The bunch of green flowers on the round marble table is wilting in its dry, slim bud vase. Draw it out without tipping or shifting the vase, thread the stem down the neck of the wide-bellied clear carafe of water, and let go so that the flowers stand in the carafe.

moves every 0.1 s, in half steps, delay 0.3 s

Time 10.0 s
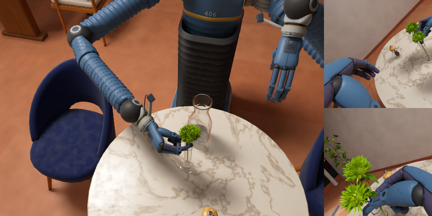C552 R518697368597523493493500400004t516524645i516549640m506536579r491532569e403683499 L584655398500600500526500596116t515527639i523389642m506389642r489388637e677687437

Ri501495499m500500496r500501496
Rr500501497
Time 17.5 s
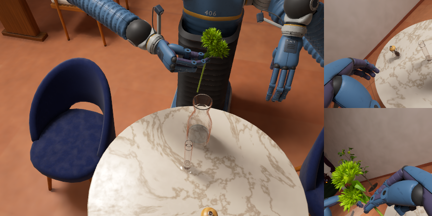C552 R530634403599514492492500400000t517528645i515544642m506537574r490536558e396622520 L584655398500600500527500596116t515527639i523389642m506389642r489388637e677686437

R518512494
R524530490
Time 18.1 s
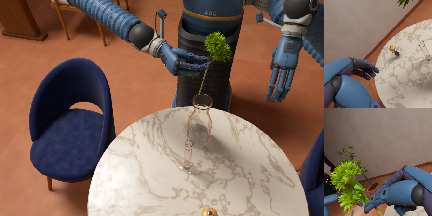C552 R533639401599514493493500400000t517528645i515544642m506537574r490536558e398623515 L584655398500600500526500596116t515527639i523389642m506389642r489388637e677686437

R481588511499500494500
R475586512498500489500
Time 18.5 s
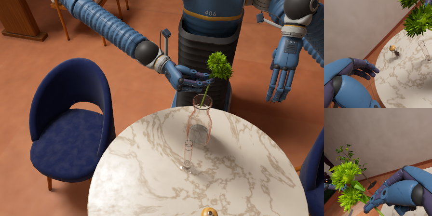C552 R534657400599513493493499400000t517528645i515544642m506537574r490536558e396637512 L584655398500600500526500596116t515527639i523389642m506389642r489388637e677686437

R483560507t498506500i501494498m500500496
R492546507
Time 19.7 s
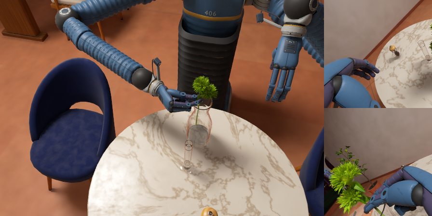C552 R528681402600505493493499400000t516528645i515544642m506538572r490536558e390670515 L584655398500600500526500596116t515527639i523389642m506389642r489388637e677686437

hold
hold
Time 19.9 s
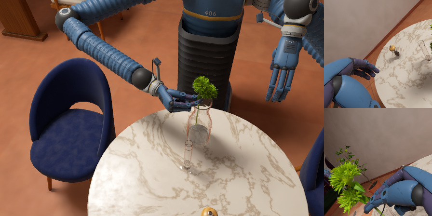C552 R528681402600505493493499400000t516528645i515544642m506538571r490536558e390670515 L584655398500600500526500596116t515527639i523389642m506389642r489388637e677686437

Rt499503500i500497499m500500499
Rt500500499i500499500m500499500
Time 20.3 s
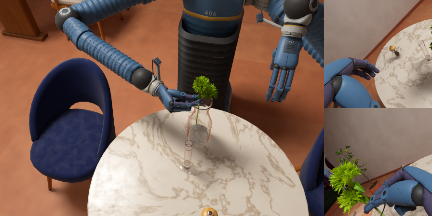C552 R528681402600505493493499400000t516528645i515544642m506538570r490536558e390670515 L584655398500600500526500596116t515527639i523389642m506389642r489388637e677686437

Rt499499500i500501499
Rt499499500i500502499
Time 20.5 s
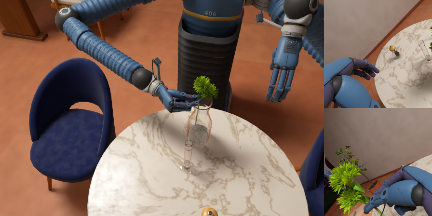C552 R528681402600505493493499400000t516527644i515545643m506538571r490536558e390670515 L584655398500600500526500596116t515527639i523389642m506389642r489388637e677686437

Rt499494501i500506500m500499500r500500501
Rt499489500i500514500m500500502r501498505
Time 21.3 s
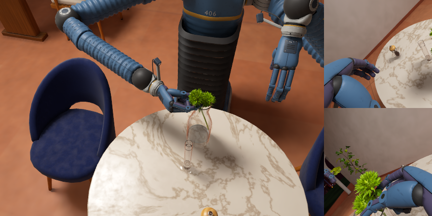C552 R528681402600505493493499400027t516510644i515568642m506536575r492531568e390670515 L584655398500600500526500596116t515527639i523389642m506389642r489388637e677686437

Rt500495499m501499504r500500501
Rt500498500
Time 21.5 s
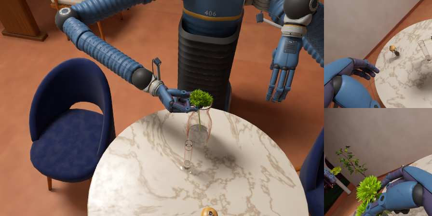C552 R528681402600505493493499400037t515503643i515574642m506536577r491532570e390670515 L584655398500600500526500596116t515527639i523389642m506389642r489388637e677686437

R492494502t500501500
R475492505t500502500
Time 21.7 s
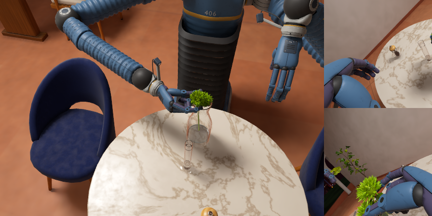C552 R528681402600505493493499400043t515499642i515579642m506535579r491532570e390670515 L584655398500600500526500596116t515527639i523389642m506389642r489388637e677686437

R456488507t500503500
R438482508t500503500e483574542
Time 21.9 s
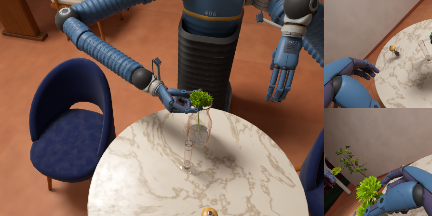C552 R528681402600505493493499400044t515498643i515580642m507535580r491532570e390671515 L584655398500600500526500596116t515527639i523389642m506389642r489388637e677686437

R425472506e481570548
R421456507e484558544
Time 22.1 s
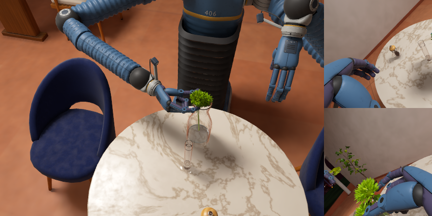C552 R523680403600505493493499400042t515500643i515580642m507535580r491532570e388676519 L584655398500600500526500596116t515527639i523389642m506389642r489388637e677686437

R425448506t499500500
R435452508
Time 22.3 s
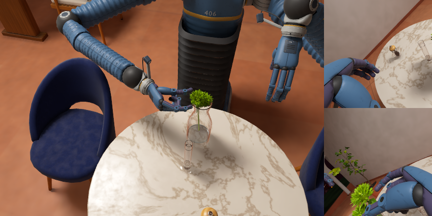C552 R515678403600505492493499400040t516503643i515580642m507535580r491532570e386682524 L584655398500600500526500596116t515527639i523389642m506389642r489388637e677687437

R453458507
R468470505
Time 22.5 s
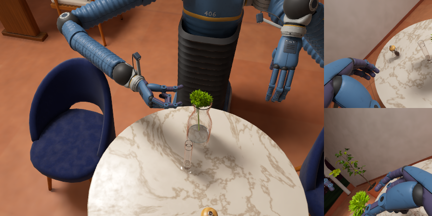C552 R506673403600505492492499400039t516503643i515580642m507535580r491532570e384685529 L583655398500600500526500596116t515527639i523389642m506389642r489388637e677687437

R481480504
hold
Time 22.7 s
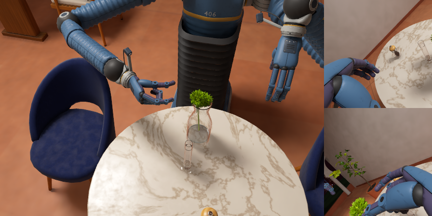C552 R501668404600505492492499400040t515502643i515580642m507535580r491532570e382686532 L583655398500600500526500596116t515527639i523389642m506389642r489388637e677687437

hold
hold
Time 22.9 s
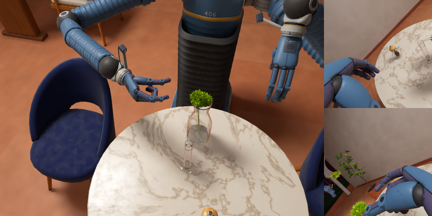C552 R498667404600505492493499400040t515502643i515580642m507535580r491532570e382686533 L583655398500600500526500596116t515527639i523389642m506389642r489388637e677687437

hold
hold
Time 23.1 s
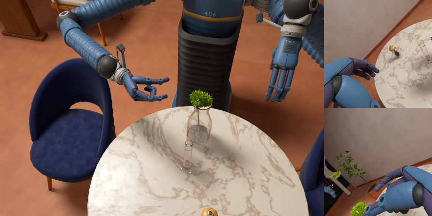C552 R498666404600505493493499400040t515502643i515580642m507535580r491532570e382686533 L583655398500600500526500596116t515527639i523389642m506389642r489388637e677687436

hold
hold
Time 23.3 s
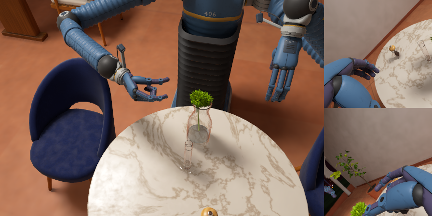C552 R498666404600505493493499400040t515502643i515580642m507535580r491532570e382686533 L583655398500600500526500596116t515527639i523389642m506389642r489388637e677687436

hold
hold
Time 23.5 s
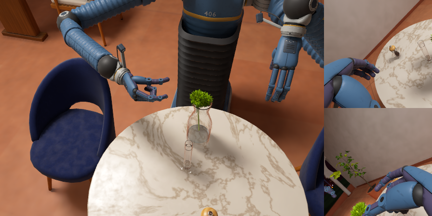C552 R498666404600505493493499400040t515502643i515580642m507535580r491532570e382686533 L583655398500600500526500596116t515527639i523389642m506389642r489388637e677687436

hold
hold
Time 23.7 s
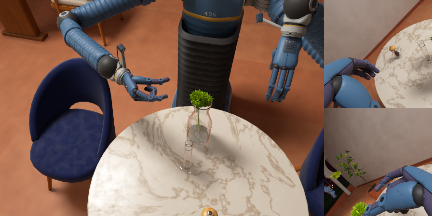C552 R498666404600505493493499400040t515502643i515580642m507535580r491532570e382686533 L583655398500600500526500596116t515527639i523389642m506389642r489388637e677687436

done
